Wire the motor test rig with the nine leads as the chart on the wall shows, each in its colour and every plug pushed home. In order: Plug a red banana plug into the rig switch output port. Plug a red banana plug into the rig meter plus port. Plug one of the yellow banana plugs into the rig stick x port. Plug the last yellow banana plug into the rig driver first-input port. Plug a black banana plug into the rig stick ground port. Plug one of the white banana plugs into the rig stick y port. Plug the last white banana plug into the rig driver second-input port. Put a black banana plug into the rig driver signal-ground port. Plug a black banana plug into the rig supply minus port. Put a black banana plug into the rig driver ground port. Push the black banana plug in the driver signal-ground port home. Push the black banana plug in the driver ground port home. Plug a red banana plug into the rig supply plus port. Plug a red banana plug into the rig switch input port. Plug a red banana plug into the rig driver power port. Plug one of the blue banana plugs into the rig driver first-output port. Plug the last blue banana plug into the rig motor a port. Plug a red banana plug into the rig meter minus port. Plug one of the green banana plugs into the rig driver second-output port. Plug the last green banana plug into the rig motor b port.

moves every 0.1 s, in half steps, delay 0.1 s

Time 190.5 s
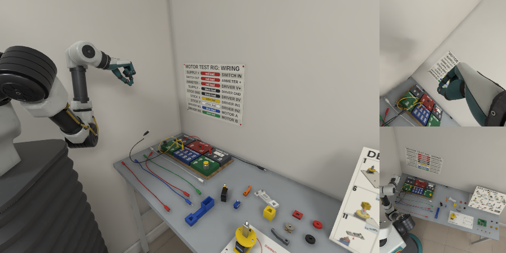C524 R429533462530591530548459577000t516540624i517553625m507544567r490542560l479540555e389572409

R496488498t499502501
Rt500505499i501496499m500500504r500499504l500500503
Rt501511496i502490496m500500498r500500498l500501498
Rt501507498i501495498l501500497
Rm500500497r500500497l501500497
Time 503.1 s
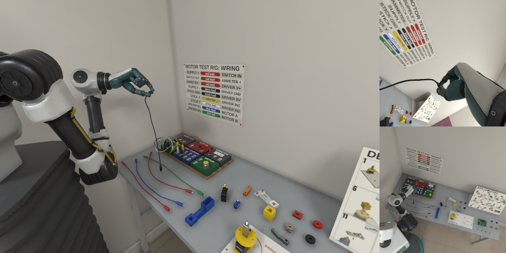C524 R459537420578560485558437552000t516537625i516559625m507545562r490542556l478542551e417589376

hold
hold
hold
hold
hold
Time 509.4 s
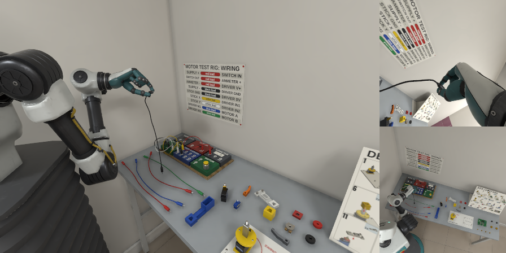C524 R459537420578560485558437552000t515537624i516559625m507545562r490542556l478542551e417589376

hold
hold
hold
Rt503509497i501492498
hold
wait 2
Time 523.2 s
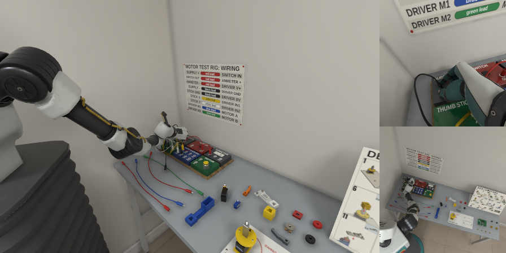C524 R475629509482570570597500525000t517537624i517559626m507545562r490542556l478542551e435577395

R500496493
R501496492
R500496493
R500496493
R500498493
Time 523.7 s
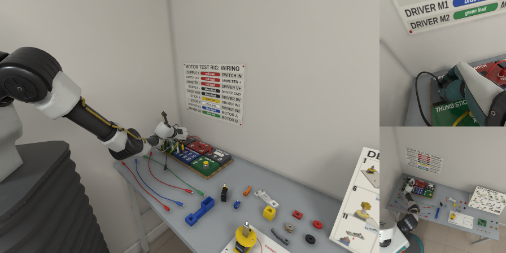C524 R475629508482570570597500525000t517537624i517559626m507545562r490542556l478542551e436578394

hold
R499500496
hold
hold
hold
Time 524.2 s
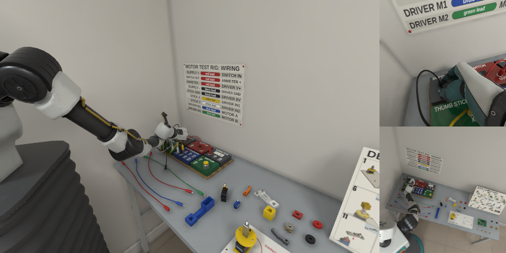C524 R475630507482569570597500525000t517537624i517559626m507545562r490542556l478542551e436578393

R497500500t500512496i501487495m500500501l501500501
Rt500515495i502484494
R496502501
R496504498
R496506498t500515494
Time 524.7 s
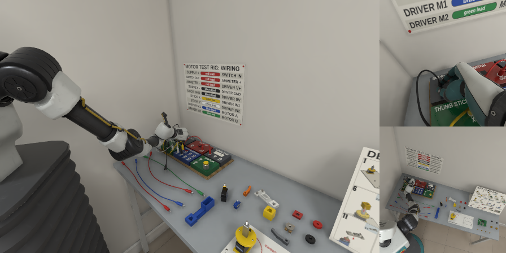C524 R475630507483569570597499525000t517537624i516558625m507545563r490543556l478542551e436578393

R498508497
R497508500
R497506500
hold
hold
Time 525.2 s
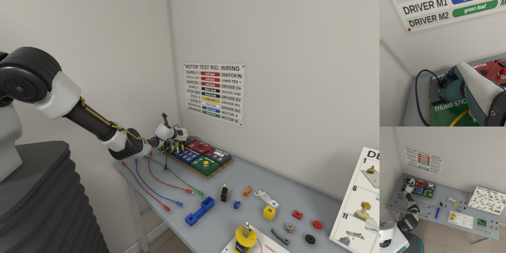C524 R475631508482569570597499525000t517537624i516558625m507545563r490543556l478542551e435577394

hold
hold
hold
R498506497t500517494i503482493
R498508497t500520492i503480491
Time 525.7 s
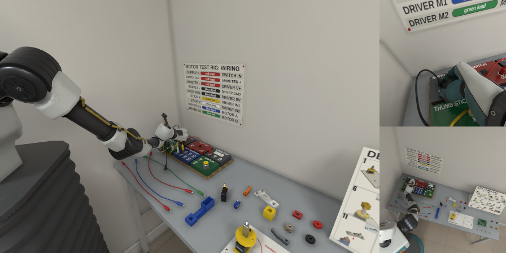C524 R475631508483569570597499525000t517538624i516558625m507545563r490543556l478542551e435577394

R496510498i503479491
R496512498t499520492l500500499
R496514498
R498514497
hold
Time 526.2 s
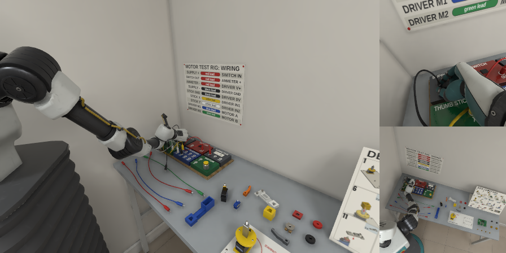C524 R475632508483569570597499525000t518537624i519558625m507545563r490543556l478542551e435577395

hold
hold
hold
R499502498t499512496i500487495
R499494498t500502499i500498499
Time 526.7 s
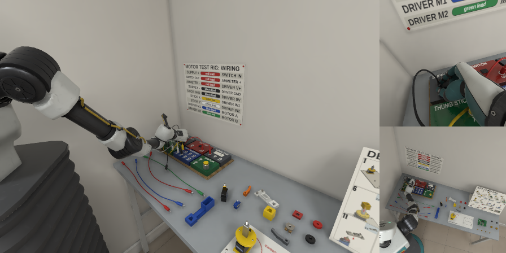C524 R475632508482569570597499525000t518537624i519558625m507545563r490542556l478542550e435577395

R499494498t500498500i500502500
R499494498497500500500t500497500i500504500
R498490501490500497500t500492500i500507500m500500502r500499502l500499501
R498486501484500495500t498491500i498507500m500499505r500497503l501497503
Rt497493500i497504500m500498507r500498506l500499504
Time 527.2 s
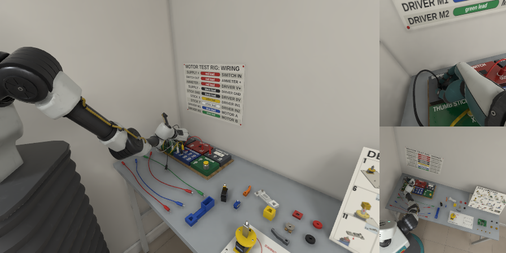C524 R476631508483572567597500525008t518531624i519564625m507545564r490542557l478541551e435577394

R499494498493500498500t497498500m500499507l501498504
R499496498m499500506r500500503l500499505
Ri499500500m500500502r500500502
Rm500500502r500500502l500501503
Rr500500502l501500502
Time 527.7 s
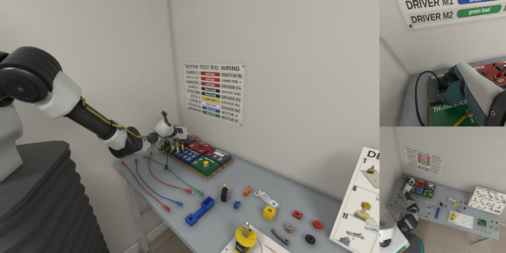C524 R476631508484576563597499525013t515527624i515567625m507543573r490540563l478539558e435577396

Rr500500502
Rr500500502
hold
Rt500505500i500495500
R497496500501498502500
Rt500505500i500495500
Rt500504500i501495500
Rt500504500i501495500
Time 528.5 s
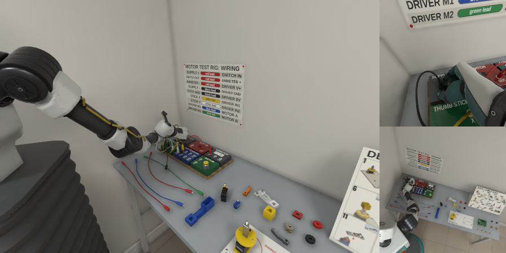C524 R475631508483575564597500526006t515532624i515562625m507543574r490540566l479539560e435577396

Rt500504500i501495500
Rt499500500i500495500
Rt500506498i500494498
Rt502518494i503483493m500500498r500501498l500501498
R499498496t504529487i505475486m500500497r500500497l500500497
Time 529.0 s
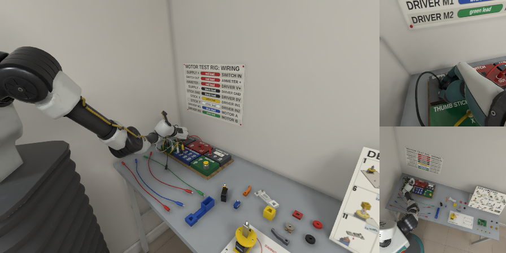C524 R475631508483575564597500526001t515534625i516557626m507543574r490540566l479539560e435577396

R499498496t504531486i506473485m500500497l501500497
R499502496i505472486m500500497r500500497l501500497
R499506496i505472486m500500497r500500497
R498512494m500500497l500500498
R498516494m500500497r500500497l500500498
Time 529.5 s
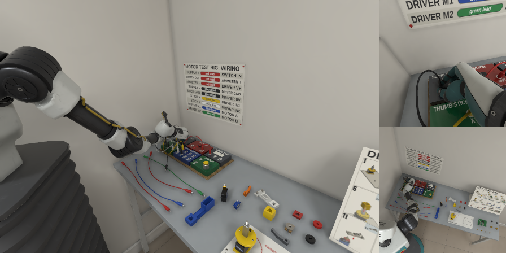C524 R475631508483575564597500526000t516536624i516556625m507544569r491540561l479539555e435576396

R498520494
R498524494i505471485m500500497r500501497l500501498
R498526494
R498526494
Rt500529487m500501498r499501499l500501499
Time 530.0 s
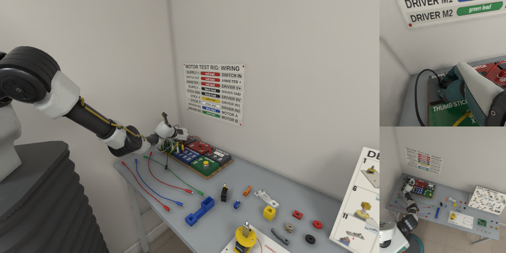C524 R475633508483574565597499526000t518536624i517556625m507544565r491541557l479540552e434576397

hold
hold
R498504497t499515495i502485494
R498494497t500501500i500500501m500499501r501500500
R497494500t500498500i500502500
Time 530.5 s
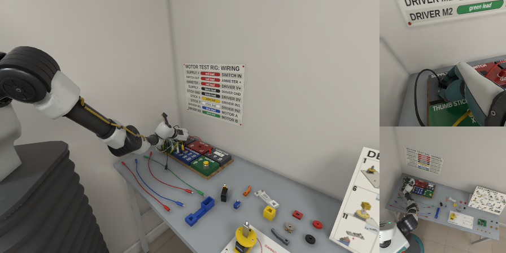C524 R475632508483575564597500526000t517536624i517556625m507545563r490541557l478541552e434576398

R498492497t501496500i500504500
R501478487504500495500t499491499i499511499m500500502r500499502l500499502
R504460472507500490500t499489499i499513499l501497503
R501444457501502484500t498493500i499509500m500500506r499499506l500499505
R497436448490506480500i499503500m500500506r499499504
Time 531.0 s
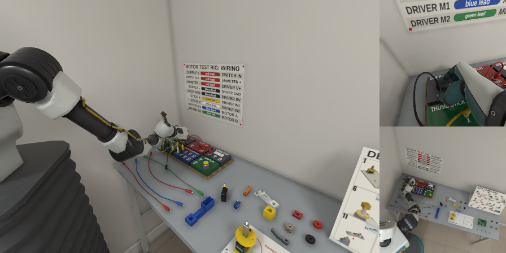C524 R476628505486574565597495525016t517525624i516568625m507544566r491540559l479539554e436578392

R489434444478508477500m499500506l500500503
R483442440469508475500m499500504r500500502
R477450438466506478500t499500500r500500502l500500502
R474460435463506480500r500500502
R472468431461504484500r500500502l500500502
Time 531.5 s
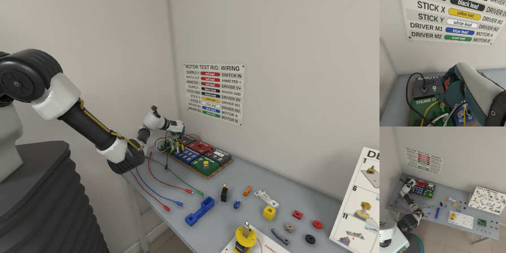C524 R474615490505587549596482522018t515524624i515570625m506543573r490540564l478539558e439582381

R472474429459504485500m500500501
R471482427459504488500l501500501
R471486427457504489500
R472492429458502491500
R472498429457502492500
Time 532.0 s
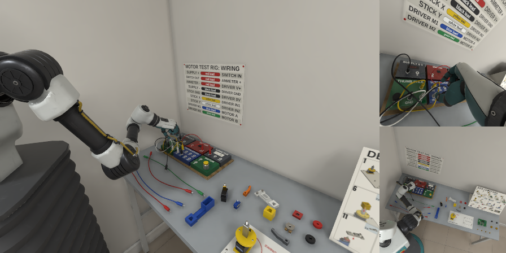C524 R468611471516597518595480525018t515524624i515570625m506543574r490540566l479539560e436585377

R472504429456502495500
R472508429456502495500
R473514430458500496500
R475522432456500498500
R475532436457500499500
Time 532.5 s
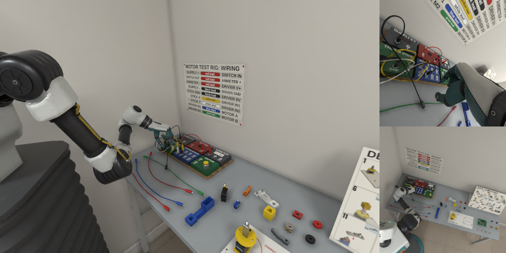C524 R461614451520596480594487531018t515524624i515570625m506543574r490540566l479539560e428588374

R478542439457500499500
R479552444458498501500
R482558449462498503500
R485560459472498503500
R490554473485498503500
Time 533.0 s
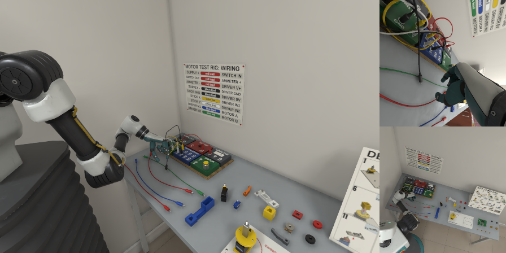C524 R457625438519586452594498535018t515524624i515570625m506543574r490540566l479539560e423589373

R495532486
hold
hold
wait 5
R498498501
hold
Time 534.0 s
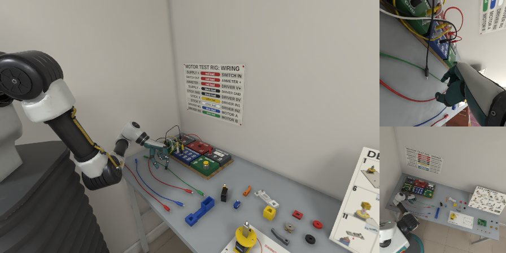C524 R456631435519584449594500535018t515524624i515570625m506543574r490540566l479539560e422590371

hold
R497498500
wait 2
R503500510502516499500
R505502521503530500500
R510504530504538499500
R509506528504540499500
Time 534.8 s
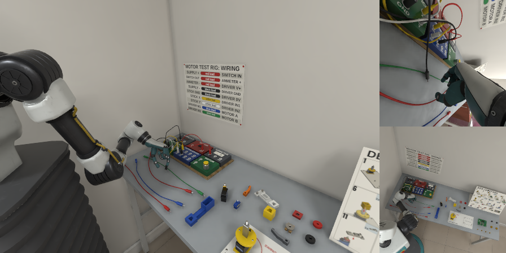C524 R457632439511585448598500520018t515524624i515570625m506543574r490540566l479539560e422588378

R510504527504540499500
R508502524503538500500
R505500514503524500500
hold
R499498498
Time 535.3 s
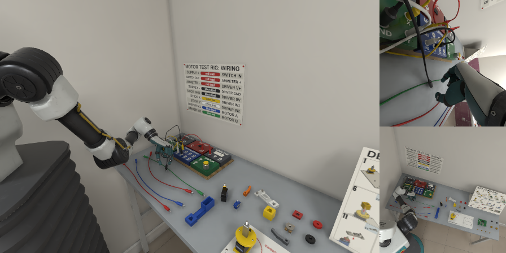C524 R459634444498586449600500496018t515524624i515570625m506543574r490540566l479539560e423584390

hold
hold
hold
R499510508t500505500i500496500
R499522516
R497528517i500496500
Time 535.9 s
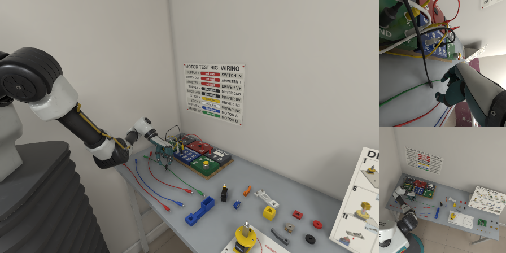C524 R459635444498586450600500496017t515525624i515569625m506543574r490540566l479539560e423583390

R498524511t500504500i500496500
R498520504i500496500
R498512501503500500500t500503500i500496500
Rt500504500i500496500
R499500498t500504500i500495500
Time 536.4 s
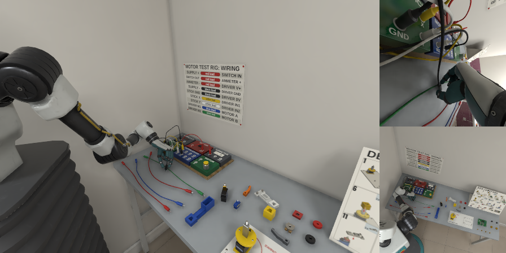C524 R459641447498586450600500496007t515531624i516563625m506543574r490540566l479539560e421582394

Rt500504500i500495500
Rt500504500i501495500
Rt499500500i500499500
Rt500504498i501495498m500500499l500500499
Rt501508497i501492497m500500497r500500497l500500497
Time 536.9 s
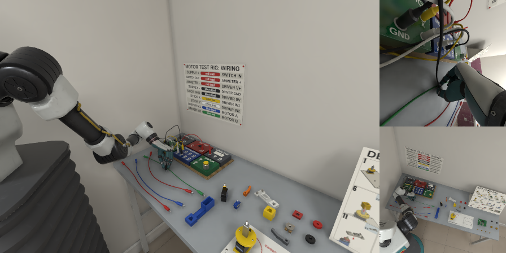C524 R459641447498587450600500496002t515534625i516559626m506543574r490540566l479539560e421582394

hold
Rt501509498m500500497r500500497l501500497
Rt501508498m500500497r500500497l501501498
R498492497i501493498m500500497l501501498
R498476497500498497500m500500497r500500497l500500498
